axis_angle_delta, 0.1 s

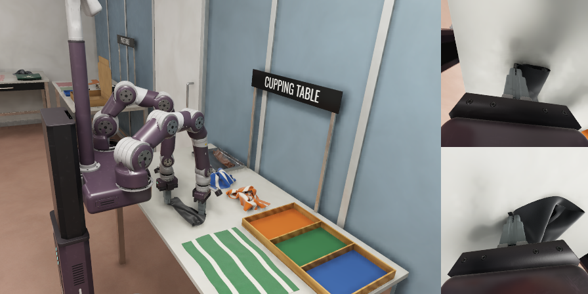R 429 -34 13, 0 0 -100, -79 -62 0, 2. L 315 119 24, 0 0 -100, 100 0 0, 1. Base. Camera -264 -1235 885, 51 78 -36, 85 -52 6

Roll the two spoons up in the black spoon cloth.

right position: -0.2 -0.1 -0.1; rotation: -0.07 0.26 -0.96 0.5; gripper: 0.0
left position: 0.0 0.0 0.0; gripper: 0.0
base: 0.0 0.0 0.0
